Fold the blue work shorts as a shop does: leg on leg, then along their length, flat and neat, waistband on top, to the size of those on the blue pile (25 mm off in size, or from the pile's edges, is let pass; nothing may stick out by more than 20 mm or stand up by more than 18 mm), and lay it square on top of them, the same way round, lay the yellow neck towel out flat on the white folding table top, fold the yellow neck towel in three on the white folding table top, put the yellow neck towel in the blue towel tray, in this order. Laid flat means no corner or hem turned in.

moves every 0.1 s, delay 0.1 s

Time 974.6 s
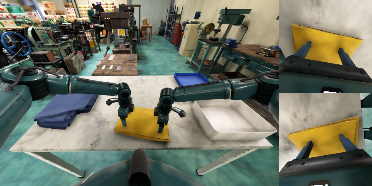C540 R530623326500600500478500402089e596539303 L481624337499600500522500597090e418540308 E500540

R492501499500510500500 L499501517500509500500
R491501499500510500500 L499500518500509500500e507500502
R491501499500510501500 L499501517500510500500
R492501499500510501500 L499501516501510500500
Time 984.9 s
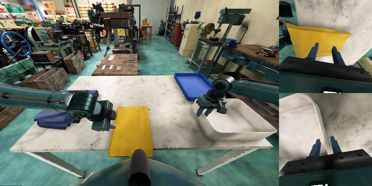C540 R590611333500600500400500499033e627539270 L469601316517593534500466594044e388532288 E500540

hold
hold
hold
hold
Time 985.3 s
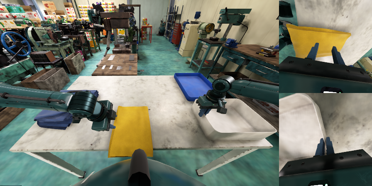C540 R590611333500600500400500499003e627539270 L469601316517593534500466594044e388532288 E500540

hold
hold
R496500500
R491501501
R489501501
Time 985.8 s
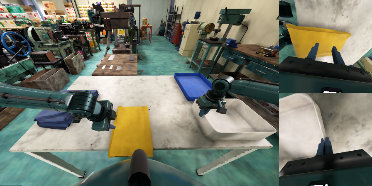C540 R589611333500600500400500499002e627539271 L469601316517593534500466594044e388532288 E500540

R488500500
R482500499
R474500499e493497512
R470500499
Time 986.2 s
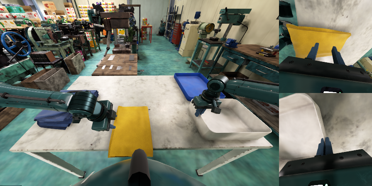C540 R582611333500600500400500499002e626539273 L469601316517593534500466594044e388532288 E500540

R471500500
R472500501
R472500501
R471500501
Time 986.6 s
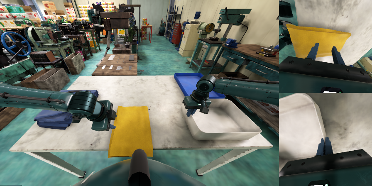C540 R570611333500600500400500499002e622539280 L469601316517593534500466594044e388532288 E500540

R471500500e487496516
R470500499 Le501496500
R471500499
R471500500
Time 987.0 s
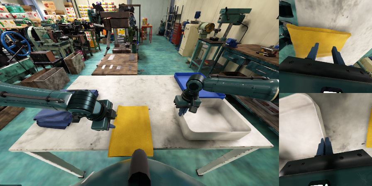C540 R560610333500600500400500499002e616537287 L469601316517593534500466594044e388531288 E500540

R472499500
R471500500
R471500500
R471500499
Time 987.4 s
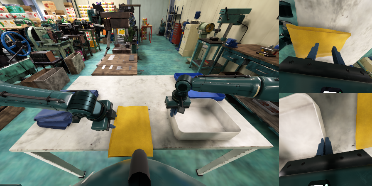C540 R546611333500600500400500499002e609537294 L469601316517593534500466594044e388531288 E500540

R471500499
R471500499
R471500500
R471500500
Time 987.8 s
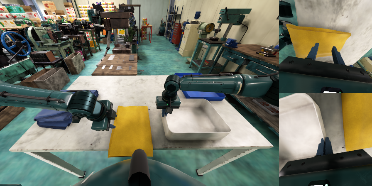C540 R534611333500600500400500499002e601538300 L469601316517593534500466594044e388531288 E500540

R472500501e479499512
R479501501
R486501501
R490501500 L500500500
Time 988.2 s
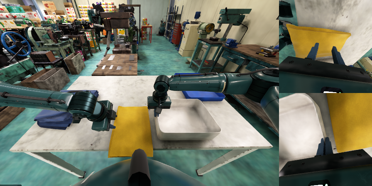C540 R525611333500600500400500499002e592539305 L469602316517593534500466594044e388531288 E500540

R491501499
R494501499
hold
hold
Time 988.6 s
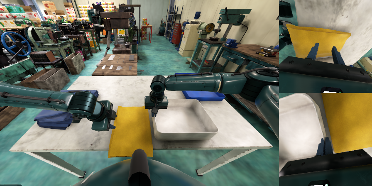C540 R521611333500600500400500499002e589539306 L469601316517593534500466594044e388531288 E500540

R500501500500500500515
R500501500500500500507
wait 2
R500500500500500500509
hold
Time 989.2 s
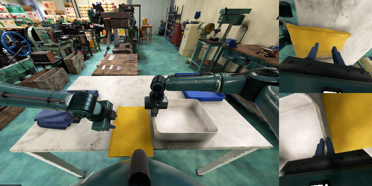C540 R521612333500600500400500499009e589539306 L469601316517593534500466594044e388531288 E500540

hold
hold
R500500500500500500509
hold
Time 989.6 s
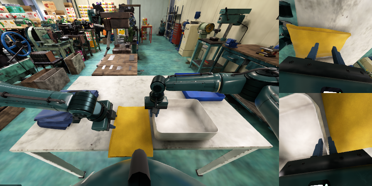C540 R521612333500600500400500499018e589539306 L469601316517593534500466594044e388531288 E500540

hold
hold
R500498500501500500506
R501488500
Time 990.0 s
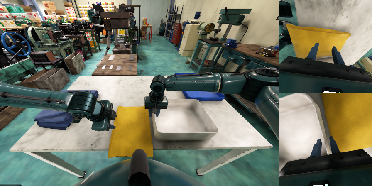C540 R521612333500600500400500499031e589539306 L469601316517593534500466594044e388531288 E500540

R501477500500500500505
R500471500
R499472499e501484498
R499483499
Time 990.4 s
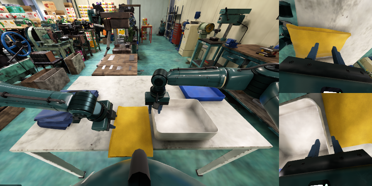C540 R521602333499600500400499499038e590536306 L469601316517593534500466594044e388531288 E500540

R500494500
hold
hold
R500499498501493499500 L501500500
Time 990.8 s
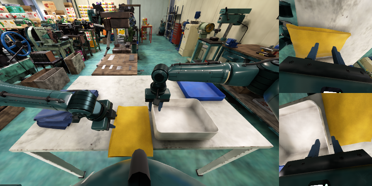C540 R521599333500600500400500499038e590532305 L469601316517593534500466594044e388531288 E500540

R501498497502486499505 L502500500
R501497497503483498500 L503499501
R501496498503483498500 L503499501
R500496497503483498500 L503500501
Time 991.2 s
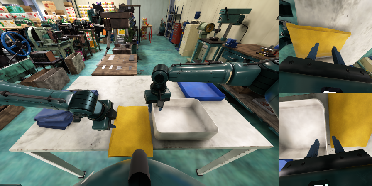C540 R521598332501600503401501483043e590532305 L470601317517593534500466594044e389531288 E500540

R500496497503483498500 L503500500
R500496496503482498500 L504500500
R500496496503483498500e501493499 L504499500
R499496496503483498503 L504499500
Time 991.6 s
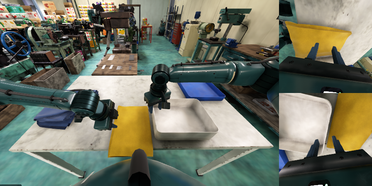C540 R521596330502600508410506456043e591531305 L472601317517593534500466594044e390531289 E500540

R499497495502483498500 L504499500
R499498495502483499497 L504500501
R500497496503483499500 L504499501
R499498495503483498500 L504499500
